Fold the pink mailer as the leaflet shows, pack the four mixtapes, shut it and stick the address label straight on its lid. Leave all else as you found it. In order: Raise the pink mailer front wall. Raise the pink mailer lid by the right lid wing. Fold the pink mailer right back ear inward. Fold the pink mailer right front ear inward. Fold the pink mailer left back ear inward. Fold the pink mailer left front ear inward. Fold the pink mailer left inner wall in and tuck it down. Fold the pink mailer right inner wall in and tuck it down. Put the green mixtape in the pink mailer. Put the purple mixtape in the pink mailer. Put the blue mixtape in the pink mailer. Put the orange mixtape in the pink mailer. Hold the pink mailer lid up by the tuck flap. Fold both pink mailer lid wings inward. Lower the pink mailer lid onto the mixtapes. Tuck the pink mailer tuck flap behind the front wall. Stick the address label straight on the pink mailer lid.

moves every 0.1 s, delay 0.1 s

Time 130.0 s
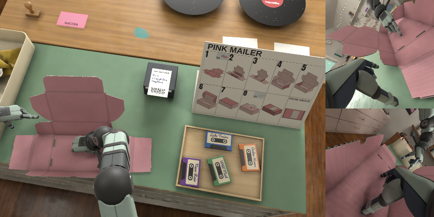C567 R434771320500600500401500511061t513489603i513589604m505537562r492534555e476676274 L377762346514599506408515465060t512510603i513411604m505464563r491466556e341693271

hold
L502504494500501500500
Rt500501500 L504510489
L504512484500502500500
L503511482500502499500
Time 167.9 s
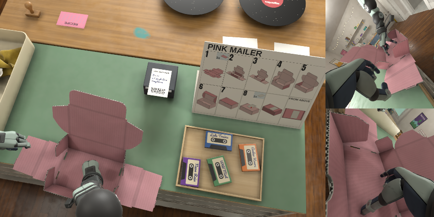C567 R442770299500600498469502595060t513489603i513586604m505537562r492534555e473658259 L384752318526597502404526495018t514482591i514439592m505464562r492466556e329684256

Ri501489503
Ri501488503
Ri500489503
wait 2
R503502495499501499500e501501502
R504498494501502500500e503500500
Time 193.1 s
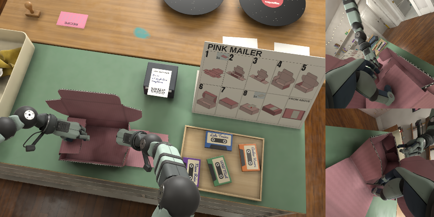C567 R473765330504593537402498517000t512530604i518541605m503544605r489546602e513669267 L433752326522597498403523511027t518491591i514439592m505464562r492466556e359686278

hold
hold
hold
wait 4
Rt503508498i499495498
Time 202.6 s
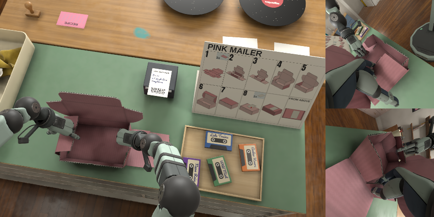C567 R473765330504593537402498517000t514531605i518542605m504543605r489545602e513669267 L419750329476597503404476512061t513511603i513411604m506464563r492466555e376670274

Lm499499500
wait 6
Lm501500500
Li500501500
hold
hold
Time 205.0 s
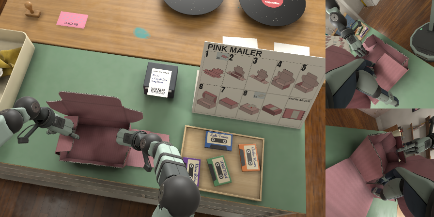C567 R473765330504593537402498517000t513530604i518542605m504543604r489545602e513669267 L419750329476597503404476512061t513511603i513411604m505463563r492466555e375670274

R500501499t503519492i499489495m500493496 L497488500500500496500m501501499
R500502499 L494482500499500492500
R500502499i497489495 L490479501499500488500
R500502499i494489495 L484478502498500485500
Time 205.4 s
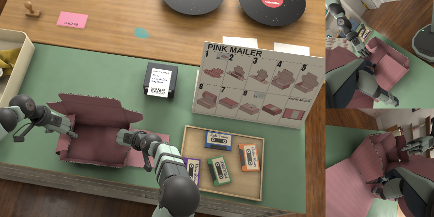C567 R473766330504593537402497517000t514531604i522540604m504542604r490544602e513669267 L417745329485599502402485512061t513511603i513411604m506464562r492466555e368670272

Ri494489495 L479479503498500484500
R500501499 L475485503498500483500
L473492503498500483500
L472498503498500483500
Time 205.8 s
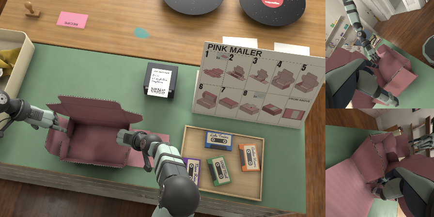C567 R473766330504593537402497517000t514531604i519540605m504542604r490544602e513669267 L409737331509600499401509512061t513511603i513411604m506464562r492466555e353676271

L472500503498500483500
L470504503498500483500
L468508503498500483500
L471510503498500485500
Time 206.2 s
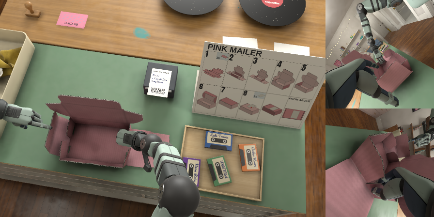C567 R473766330504593537402498517000t513531604i519540605m504542604r490544602e513669267 L397738333534594496407534512061t513511603i513411604m506464562r492466555e341690270

L477509502498500489500
L487506501499500494500
hold
hold
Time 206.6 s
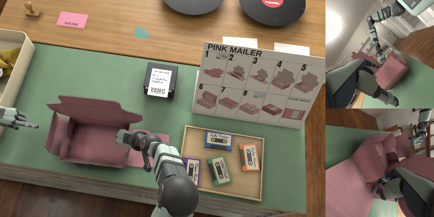C567 R473766330504593537402498517000t513531604i519540605m504542604r490544602e513669267 L389741334547588494412547511061t513511603i513411604m506464562r492466555e338698270

L501499498
Lt501494502i504503502m499504499r500503500
Lt502490502m499500503r500499504
Lt503479503i504502501m499499505r499499504
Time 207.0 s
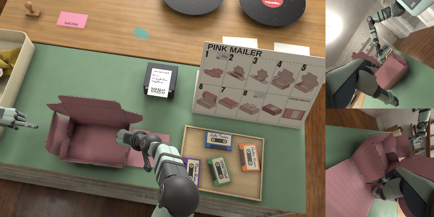C567 R473766330504593537402498517000t513531604i519540605m504542604r490544602e513669267 L389741334546588494412547511057t513508604i515412604m505466562r492468556e338698270

Lt502480503i502498500m500499505r499499505
Lt502481501m500498505r499499505
Lt502481499m500498505r499499505
Lt502485499m500498505r499498505
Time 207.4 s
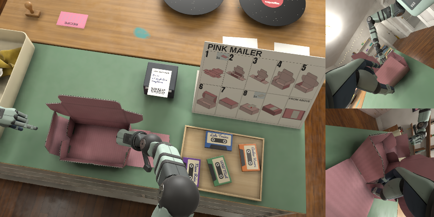C567 R473766330504593537402498517000t513531604i519540605m504542604r490544602e513669267 L389741334546588494412547511035t516485607i518412605m505464568r491466562e338698270

Lt501489499m500498505r500498505
Lt501494499i500501500m500497505r500498505
Lt500497499m499497505r500498505
Lm499497505r500497505
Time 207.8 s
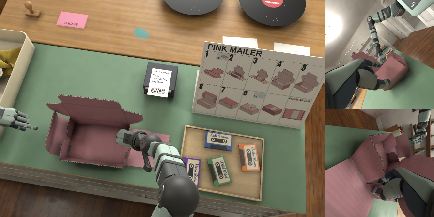C567 R473766330504593537402498517000t513531604i519540605m504542604r490544602e513669267 L389741334546588494412547511023t518472606i518412604m505461575r490464568e338698270

Lt500498499i500502501m500496505r500497505
Rt504519493i497488494m500495498 Li499503501m500496505r500497505
Li499502501m501496505r500497504
Li498500500m501496504r500496504
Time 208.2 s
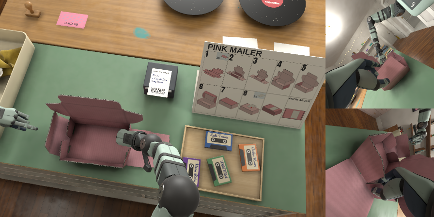C567 R473766330504593537402498517000t514531604i519540605m504542604r490544602e513669267 L389741334546588494412547511022t518470605i518413605m504457581r490461575e338698270

L501499499m500495504r500496504
L502499499i500498499m500495504r500496504
Lm500495504r500496504
Lm499495504r500495504
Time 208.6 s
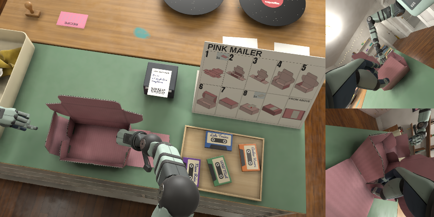C567 R473766330504593537402498517000t514530605i519540605m504542604r490544602e513669267 L389741334546588494412547511024t518469604i518414605m505451586r490456579e338698270

Lm499494504r500495504
Lm499494504r500495504
L502503499500500499500m500494503r500495503
L505513500500500497500m500494503r500494503
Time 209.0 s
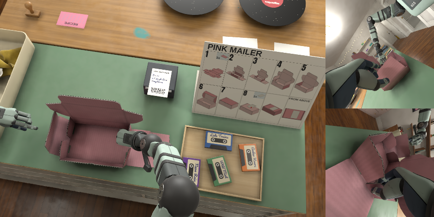C567 R473766330504593537402498517000t514530605i519540605m504542604r490544602e513669267 L389741334546588494412547511027t518469604i518414605m504444591r490450585e338698270

R501500500 L507522501500500496500m500494503r500494503
R501499500 L508522500499501496500m500493503r500494503
L509516498500501497500m500493502r500494503
R500499499 L508512497500500498500m500493502
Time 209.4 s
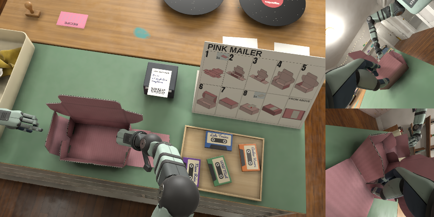C567 R473766330504593537402498517000t514530605i520540605m504542604r490544602e513669267 L392749334551586493415552511031t518469604i518414605m504437595r490442588e339705272

R500498498 L507508497m500493502r500497502
L504504498r500498502
Lm500496502r500498502
Lm500497502r500498502
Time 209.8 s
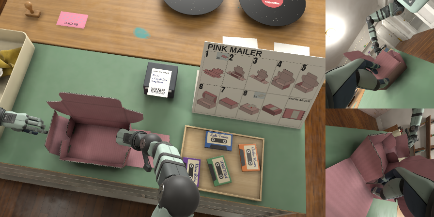C567 R473765330504593537402498517000t514531605i520540605m504542604r490544602e513669267 L394753334552585493416553511036t518470604i518414605m504428598r490438591e339706272

Lm500497502r500498502
L502499498m500497501r500498502
L505498498m500497501r500498502
L509498498m500497501r500498502
L513497497m500498501r500498502
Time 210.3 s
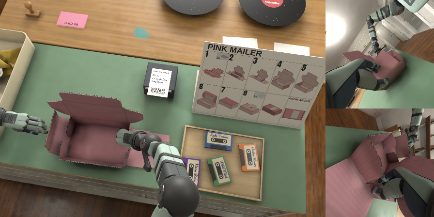C567 R473765330504593537402498517000t514531605i520540605m504542604r490544602e513669267 L395752333552585493416553511038t518470604i518414605m504424600r490435594e339706272

L516496496m500498501r500497502
L518496497i500496499m500498501
L519496497m500498501r500497501
Rt504520492i497487494m500494497 L520496497m500498501r500497501
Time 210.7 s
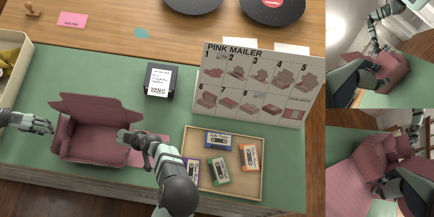C567 R473765330504593537402498517000t514531605i520540605m504542604r490544602e513669267 L402751333552585493416553511040t518470604i518412605m503422601r490432597e341704273

L520497497i500496498m500498501
L520500496500500501500m500498501r500498501
Ri500489495m501494496r500499500 L520503496i500498499m500498501r500498501e507501504
L519505495500500502500i500504501m500498501r500498501e506502504
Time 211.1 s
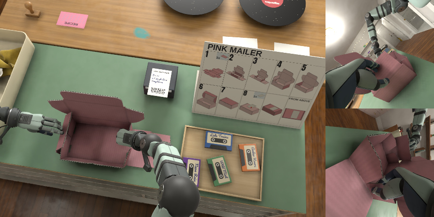C567 R473765330504593537402498517000t513531605i516541605m503542604r490543601e513669267 L410751332551585493415552511043t518470604i518409603m503419602r490429598e343703274

Ri501490496 L517506495501500504500i500504502m500498501r500498501
Rt504519492i502490496m500496497r500499500 L515506496502500509500i501504502m500498501r500498501
L512505497502500513500i500504501r500498501
Ri500487494 L507505498501500512500i500499500m500499501r500498501
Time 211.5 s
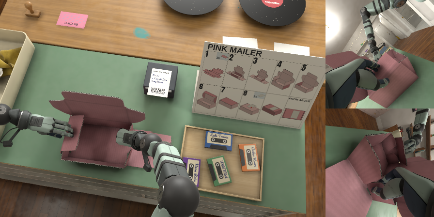C567 R473765330504593537402498517000t514532604i517542605m504542604r490542602e513669267 L417754330544590494411544512043t518470604i518412605m503416603r490426599e347698276

L504505499501500509500r500498501
Li499501500m500500501r500498501
Rt503519492i501490496r500499499 L501503499i499500500r500498501
Li500499500m499501502r500498501
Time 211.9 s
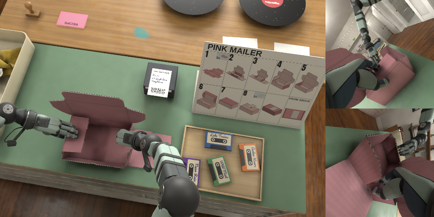C567 R473765330504593537402498517000t514530605i515540605m503541603r490542602e513669267 L418755330535594496407535512043t518470604i517413605m504416604r490424600e349695276

Li501500500r500498501
Rt502519492i499489494m501496498 Li501499500r500497501
R500500499 Lm499498501
Ri498488494m500497499 Li500497499m499496500r500497500
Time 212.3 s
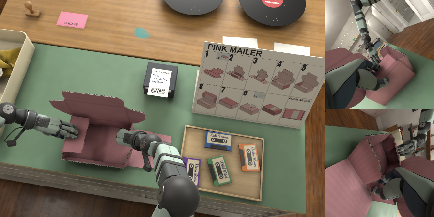C567 R473765330504593537402498518000t514530605i519540605m504541603r490541601e513669267 L418755330535594496407535513042t518470604i518413605m504416605r490420602e349695276

Lm499494499r500497500
Lm499492499
Lr500498500
Ri499490496 Lm501497500r500498500
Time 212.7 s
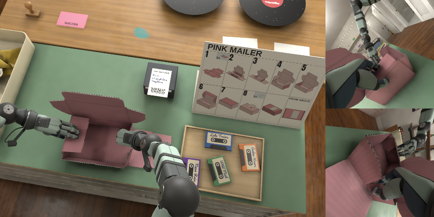C567 R473765330504593537402498518000t514530605i517540605m503541603r490541601e513669267 L418755330534594496407535512047t518470604i518411604m502408604r490417602e349695277

Li500501500m502500501
Lm503504502r500498501
Li499502501m503505502
Li499499500m502507502r500498500
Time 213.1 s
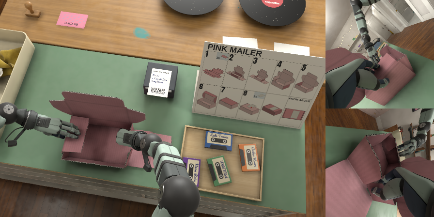C567 R473765330504593537402498517000t514530604i517541605m503541604r490541601e513669267 L418755330534594496407535512047t518470604i518412605m504408605r490414602e349695277

Li499496499m500508501r500497500
Rt501520492 Li500496499m499508501r500497500
Li501498499m498507501r500497500
L499501499i501501500m497506500
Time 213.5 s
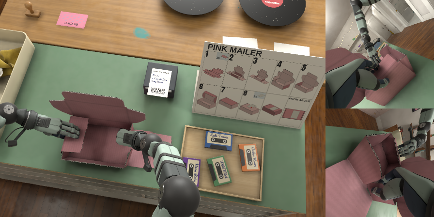C567 R473765330504593537402498517000t514531604i517541605m503541604r490541601e513669267 L418755330535594496407535512047t518470604i517410604m504411606r490411602e349695277

Lm496505500
L500503500500500502500m497503500
L501506500501501505500i500498499m498501500
L502508500501501507500i500496499m500499500
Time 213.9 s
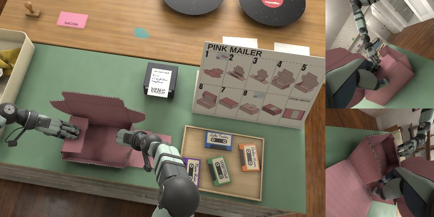C567 R473765330504593537402498517000t514531604i517541605m503541604r490541601e513669267 L418756330532595496406532514045t518470604i518413605m501411605r490410602e351695277

L502510500501500508500m502499501
L503512500500500509500i500496499m504501502
L503515499500500509500i500496499m503502501
L502515498500499508500i499499500
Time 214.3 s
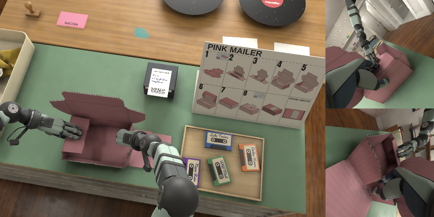C567 R473765330504593537402498517000t513531604i517541605m503541604r490541601e513669267 L419757331525597498404525515051t518470604i518407603m504405603r490410602e354692278

L501515497499499507500i499503501m500506502r499500500
Li498508503r498501500
L502514498i498506502r498502501
Li499506502r498503501
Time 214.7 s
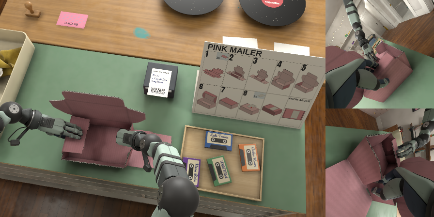C567 R473765330504593537402498518000t513531604i517541605m503541604r490541601e513670267 L419757331524597498404524515051t518469604i517407603m504404602r489409602e354692278

L502512498499500505500i499504501m500504502r498504502
L501509499498500503500r499504502
Rt500519492i499488494 L501506499498500502500
L501502499498499501500i500502501r501502501
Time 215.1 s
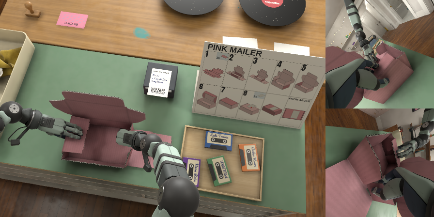C567 R473765330504593537402497517000t513531604i518541605m503541604r490541601e513670267 L419757331526597497405526515049t518469604i517409603m504406604r489411603e354692278

L500499499499499500500r502501500
Ri497487493m501498499 L500497499499500498500r502499499
L500497499499500498500i499502501r502497498
L500498498t500498499m500502501r501497498
